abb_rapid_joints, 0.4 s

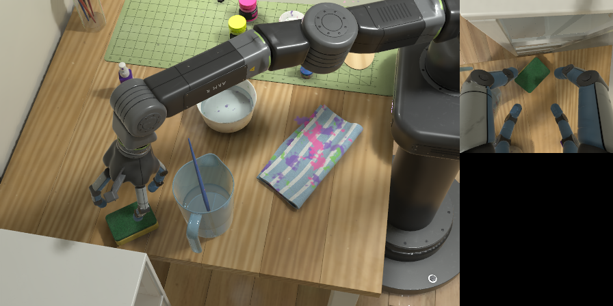R joints -21 80 84 23 98 -80 -83, 641 430 131, 21 19 -96, 62 -78 -2, 86, tips 0 -51 147, 51 0 146, 0 51 147, -51 0 147. Camera 278 918 1226, 15 -48 -86, -98 -19 -6
MoveAbsJ [-21.5,80.4,84.3,23.4,98.2,-79.8,-83.4], vmax, fine, tool0;
g_MoveTo 86.0;
Set_thumb [0.0,-51.4,146.7];
Set_index [50.5,-0.4,146.5];
Set_middle [0.1,50.6,146.7];
Set_ring [-51.1,-0.2,146.5];

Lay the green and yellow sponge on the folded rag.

MoveAbsJ [-21.2,80.9,84.2,23.9,98.1,-79.1,-83.1], vmax, fine, tool0;
g_MoveTo 86.1;
Set_thumb [0.0,-51.1,146.7];
Set_index [50.8,-0.3,146.5];
Set_middle [0.1,50.9,146.7];
Set_ring [-51.2,-0.2,146.5];
